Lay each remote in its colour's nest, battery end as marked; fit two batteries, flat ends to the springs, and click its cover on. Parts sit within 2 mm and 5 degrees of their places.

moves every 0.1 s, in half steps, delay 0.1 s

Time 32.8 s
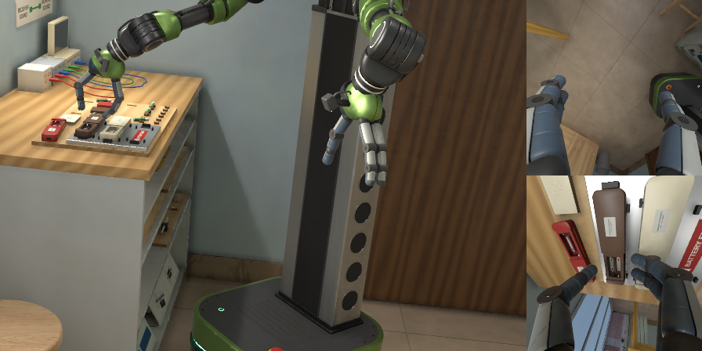C519 R404629730476596484597524499047t500467645i512531647m488531647e496548791 L552604580496599489453508588126t500575645i512426647m488426647e566533656

R395500471497488479500
R405504474501488468500
R424508480502490464500
R451518488501494472500
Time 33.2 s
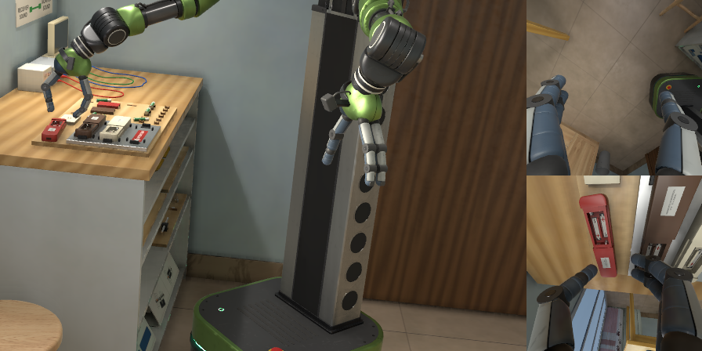C519 R388631725493598482600508505047t500467645i512531647m488531647e476544780 L552604579496599489453508588126t500575645i512426647m488426647e566533656

R475524494501496482500
R492522501
hold
hold
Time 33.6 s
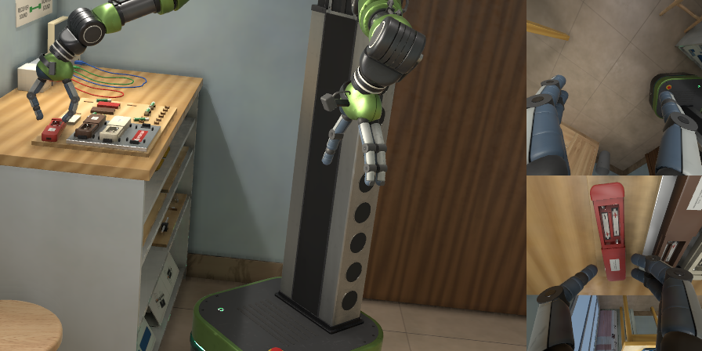C519 R384634724501598483600500507047t500467645i512531647m488531647e467540775 L552604580496599488453508588126t500575645i512426647m488426647e566533656

R500498502
hold
hold
hold
R500518502
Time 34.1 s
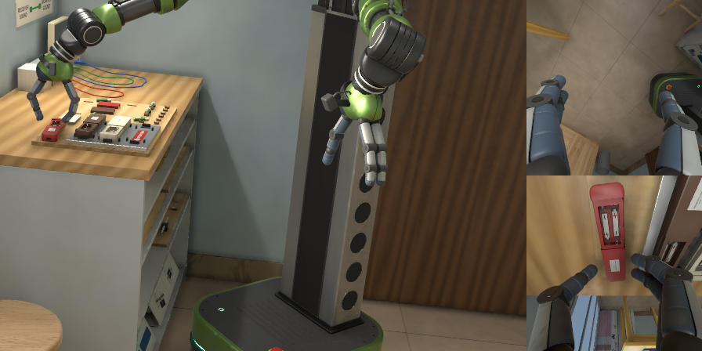C519 R384634724501598483600500507047t500467645i512531647m488531647e467540775 L552604580496599489453508588126t500575645i512426647m488426647e566533656

R499536504
R499544504
R499536504
R500520502
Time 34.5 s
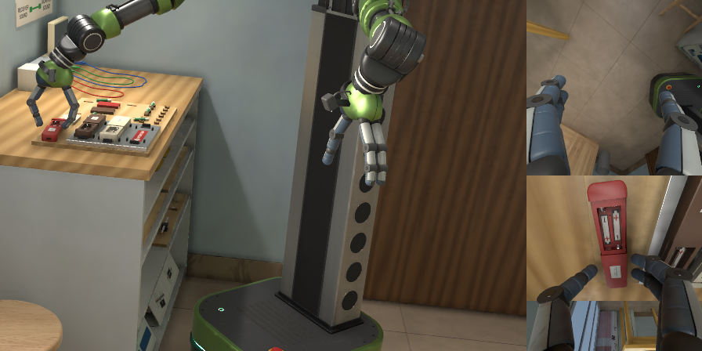C519 R384641724501598483600500507047t500467645i512531647m488531647e462537772 L552604580496599488453508588126t500575645i512426647m488426647e566533656

hold
hold
hold
Rt500504500i500496500m500496500
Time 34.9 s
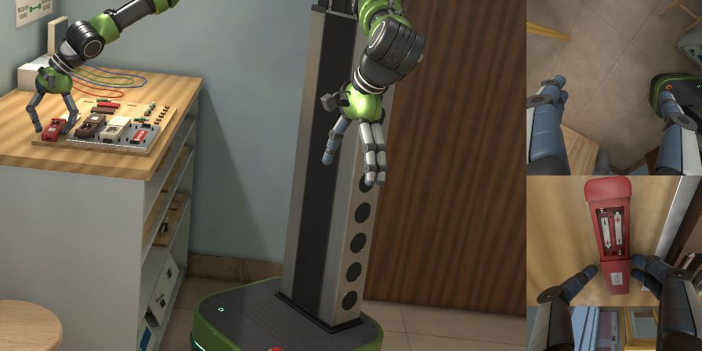C519 R384642724501598483600500507047t500467645i512531647m488531647e461536771 L552604580496599488453508588126t500575645i512426647m488426647e566533656

Rt500505500i500495500m500495500
Rt500505500i500495500m500495500
Rt500505500i500495500m500495500
Rt500505500i500495500m500495500
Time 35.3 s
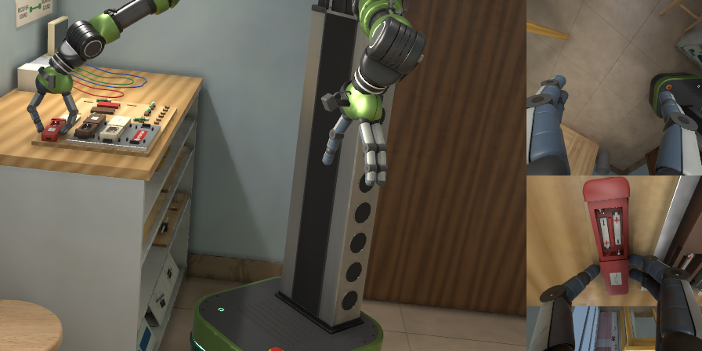C519 R384642724501598483600500507037t500472646i512526647m488526647e461536771 L552604580496599489453508588126t500575645i512426647m488426647e566533656

Rt500501500i500495500m500495500
Rt500504499i500497499m500497499
Rt500510497i500493498m500493498
Rt500517494i500489496m500490496
Rt500517494i500488496m500489496
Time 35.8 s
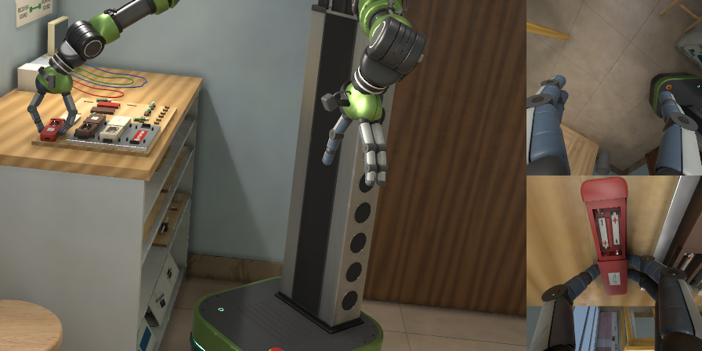C519 R384642724501598483600500507033t500474645i512525647m488524646e461536771 L552604580496599488453508588126t500575645i512426647m488426647e566533656

Ri500487496m500487496
hold
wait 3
R501496504
hold
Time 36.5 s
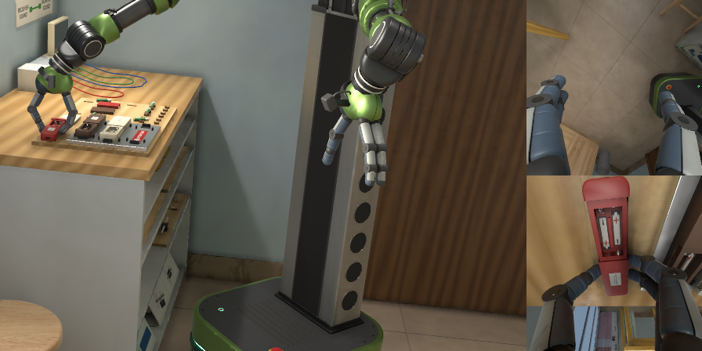C519 R384642724501598483600500507033t500475645i512525646m488525646e461537771 L552604580496599489453508588126t500575645i512426647m488426647e566533656

hold
hold
R502482502
R502466502
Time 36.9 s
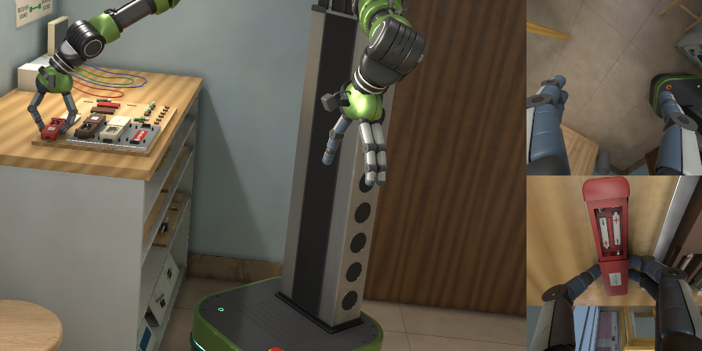C519 R384641724501599483600500507033t500475645i512525646m488525646e462537772 L552604580496599489453508588126t500575645i512426647m488426647e566533656

R502444502
R502432502
R502434502
R502450502
